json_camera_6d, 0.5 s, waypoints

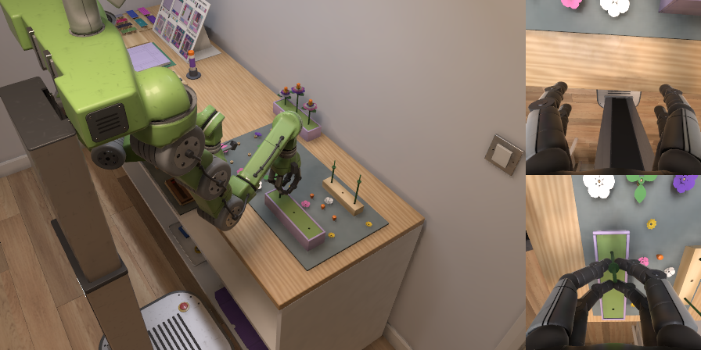R 69 40 1494, -1 72 69, 83 -38 41, 2, tips 18 -9 146, 18 9 147, -18 6 146, -18 -6 146. L -156 27 1507, -1 72 69, 57 57 -59, 126, tips 18 74 147, 18 -74 147, -18 -74 147, -18 74 147. Base. Camera 1180, 0 -72 -69
{"right": {"position": [0.069, 0.040, 1.494], "rotation": [-0.556, -0.578, 0.597, 0.831, -0.381, 0.405], "gripper": 0.002, "thumb": [0.018, -0.009, 0.146], "index": [0.018, 0.009, 0.147], "middle": [-0.018, 0.006, 0.146], "ring": [-0.018, -0.006, 0.146]}, "left": {"position": [-0.156, 0.027, 1.507], "rotation": [0.819, -0.393, 0.418, 0.574, 0.568, -0.590], "gripper": 0.126, "thumb": [0.018, 0.074, 0.147], "index": [0.018, -0.074, 0.147], "middle": [-0.018, -0.074, 0.147], "ring": [-0.018, 0.074, 0.147]}, "base": [0.000, 0.000, 0.000]}

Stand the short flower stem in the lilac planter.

{"right": {"position": [0.068, 0.046, 1.499], "rotation": [-0.556, -0.578, 0.597, 0.831, -0.382, 0.405], "gripper": 0.000, "thumb": [0.018, -0.003, 0.144], "index": [0.020, 0.000, 0.144], "middle": [-0.018, 0.000, 0.143], "ring": [-0.018, -0.001, 0.143]}, "left": {"position": [-0.156, 0.027, 1.507], "rotation": [0.819, -0.394, 0.417, 0.574, 0.568, -0.590], "gripper": 0.126, "thumb": [0.018, 0.074, 0.147], "index": [0.018, -0.074, 0.147], "middle": [-0.018, -0.074, 0.147], "ring": [-0.018, 0.074, 0.147]}, "base": [0.000, 0.000, 0.000]}
